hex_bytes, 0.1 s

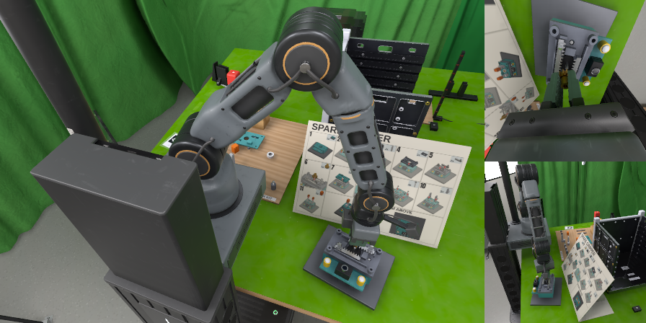R 238 711 413, 0 100 0, -22 0 -98, 13. Base. Camera 851, -5 71 70, 100 7 0

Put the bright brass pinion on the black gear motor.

809805826800800800FFA800800800
